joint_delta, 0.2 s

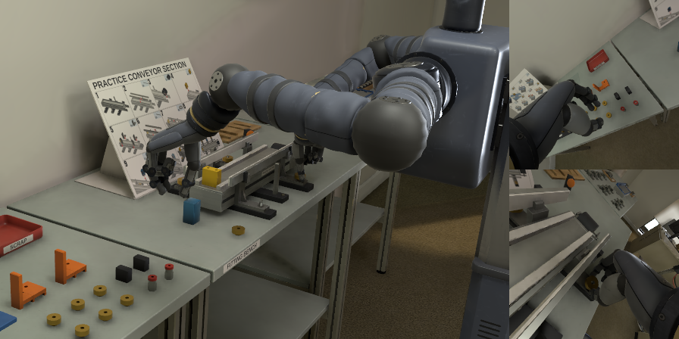R joints 80 40 -109 112 55 -103 154, 454 -244 39, 0 0 -100, 24 -97 0, 9, tips 5 30 123, 17 65 126, 7 44 70, -10 41 62, -22 40 56. L joints 76 107 -76 131 73 -57 36, 392 432 221, 0 0 -100, -100 -9 0, 21, tips 15 -28 125, 24 -65 125, 6 -64 125, -10 -40 66, -21 -39 60. Torso joints 752. Base. Camera -267 1424 684, 43 -84 -33, -88 -48 7

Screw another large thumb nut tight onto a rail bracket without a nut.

R500500502501505498503505t512495501i497505500m500500499l500500500 L500501500500500501499499t500500500i500500500m500500500r500499499l500500500 B500500500
